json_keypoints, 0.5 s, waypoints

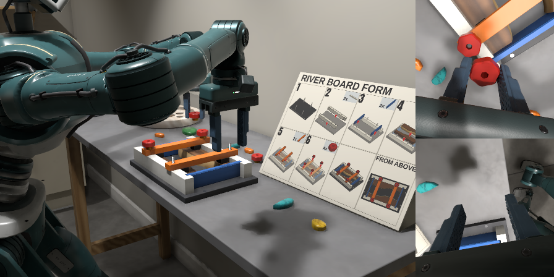R 431 -220 184, 0 0 -100, -93 -36 0, 51. L 433 214 139, 0 1 -100, -88 47 0, 34. Base. Camera 224 -1055 456, 18 94 -29, 98 -20 -2
{"right": {"points": [430.6, -220.0, 304.1, 464.0, -207.3, 184.1, 397.4, -233.1, 184.1]}, "left": {"points": [433.5, 212.9, 259.4, 409.6, 226.3, 139.5, 457.1, 201.0, 139.3]}, "base": [0.0, 0.0, 0.000]}

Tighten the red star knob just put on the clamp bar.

{"right": {"points": [430.5, -220.2, 303.4, 463.9, -207.4, 183.5, 397.3, -233.2, 183.4]}, "left": {"points": [489.2, 87.0, 256.9, 478.9, 88.6, 136.9, 498.7, 85.8, 136.9]}, "base": [0.1, 0.0, 0.000]}
